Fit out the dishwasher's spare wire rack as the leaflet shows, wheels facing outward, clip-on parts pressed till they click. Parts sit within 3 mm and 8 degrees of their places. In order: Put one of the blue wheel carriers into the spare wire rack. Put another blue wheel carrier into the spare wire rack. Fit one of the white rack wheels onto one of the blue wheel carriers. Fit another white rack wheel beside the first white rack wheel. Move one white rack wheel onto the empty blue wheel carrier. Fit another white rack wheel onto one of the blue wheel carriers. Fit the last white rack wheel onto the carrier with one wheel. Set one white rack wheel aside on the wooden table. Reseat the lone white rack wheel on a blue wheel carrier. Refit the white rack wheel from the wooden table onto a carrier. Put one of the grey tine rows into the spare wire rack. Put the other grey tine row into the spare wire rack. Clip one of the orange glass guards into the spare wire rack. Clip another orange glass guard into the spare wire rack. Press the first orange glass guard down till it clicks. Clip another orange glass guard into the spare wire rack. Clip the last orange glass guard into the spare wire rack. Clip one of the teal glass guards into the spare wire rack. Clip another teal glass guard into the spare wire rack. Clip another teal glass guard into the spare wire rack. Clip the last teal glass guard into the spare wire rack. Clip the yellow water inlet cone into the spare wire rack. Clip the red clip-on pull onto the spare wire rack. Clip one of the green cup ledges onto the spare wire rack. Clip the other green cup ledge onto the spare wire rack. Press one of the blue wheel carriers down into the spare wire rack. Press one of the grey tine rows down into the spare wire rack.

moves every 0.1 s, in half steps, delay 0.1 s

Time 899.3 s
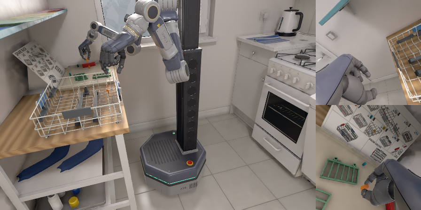C530 R366596599499600501401499484001t515535624i516559625m507544566r490541559l478540554e456581586 L457559416483599496586517548017t515476624i515431625m506457575r490459566l479460559e519578453

R543482414499482497500
R545482415499482497500
R545480415500482500500
R545480415500482500500
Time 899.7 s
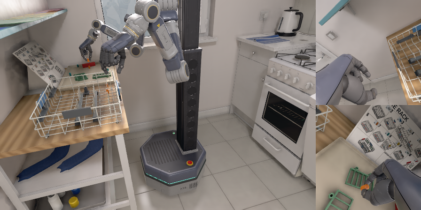C530 R375592580500600500404500471001t515535624i516559625m507544566r490541559l478540554e463583583 L457559416483599496586517548017t515476624i515431625m506457575r490459566l479460559e519578453

R543482416498484499500
R543484416498482499500
R543486414498482499500
R545488415500482500500
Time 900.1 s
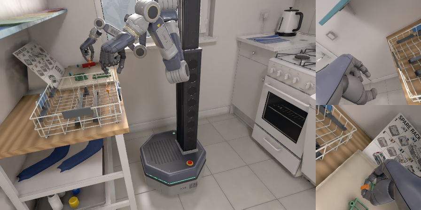C530 R385588562500600500409500459001t515535624i516559625m507544566r490541559l478540554e468584582 L457559416483599496586517548017t515476624i515431625m506457575r490459566l479460559e519578453

R546490418500482500500
R546494418498482499500
R548498419498484499500
R548498419500484500500
